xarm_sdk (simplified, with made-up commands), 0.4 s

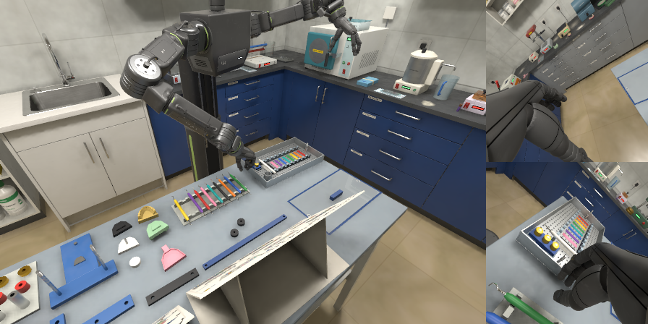R 394 -278 76, -2 -4 -100, 31 95 -4, 13, tips 12 27 105, 20 53 106, 5 52 106, -8 34 53, -18 33 49. L 539 179 439, 0 0 -100, -100 0 0, 81, tips 13 10 103, 18 -89 104, 3 -90 105, -11 -90 102, -24 -88 86. Base. Camera 828 -864 647, -48 64 -60, 80 60 0
right.set_servo_cartesian([393.6, -277.9, 75.9, -177.8, -0.2, 162.0])
right.set_gripper_position(137)
right.move_thumb(12.3, 26.7, 104.9)
right.move_index(20.0, 52.6, 105.7)
right.move_middle(5.1, 52.0, 105.5)
right.move_ring(-8.0, 34.2, 52.7)
right.move_little(-17.8, 33.0, 48.6)
left.set_servo_cartesian([538.9, 179.3, 439.4, 179.9, 0.0, -90.0])
left.set_gripper_position(850)
left.move_thumb(12.6, 10.3, 103.3)
left.move_index(17.7, -89.1, 104.2)
left.move_middle(3.3, -89.5, 105.2)
left.move_ring(-10.6, -90.1, 102.1)
left.move_little(-23.7, -87.9, 85.7)
base.move(0.0, 0.0, 0.0)

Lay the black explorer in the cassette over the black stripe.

right.set_servo_cartesian([366.6, -384.8, 63.2, -182.5, -0.3, 163.0])
right.set_gripper_position(135)
right.move_thumb(12.5, 26.8, 104.9)
right.move_index(20.0, 52.5, 105.7)
right.move_ring(-8.0, 34.2, 54.4)
right.move_little(-17.8, 32.7, 50.0)
left.set_servo_cartesian([539.2, 179.5, 439.1, 179.9, 0.0, -90.0])
base.move(-0.1, 0.1, 0.0)
